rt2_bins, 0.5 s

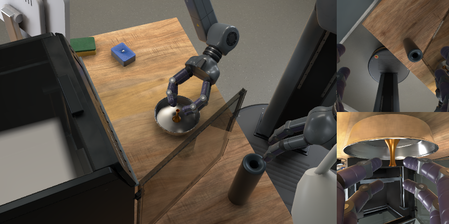R 342 -401 831, 88 -17 -44, 20 98 1, 34, tips 22 -26 176, 22 27 176, -22 26 176, -22 -26 176. L 594 -39 1159, 0 0 -100, 0 -100 0, 151, tips 22 88 176, 22 -88 176, -22 -88 176, -22 88 176. Camera 1107 -204 1907, -55 -17 -82, -39 92 7

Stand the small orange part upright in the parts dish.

0 80 138 167 128 128 128 150 128 117 129 128 140 128 128 140 128 128 117 128 128 128 128 128 128 128 0 128 128 128 128 128 128 128 128 128 128 128 128
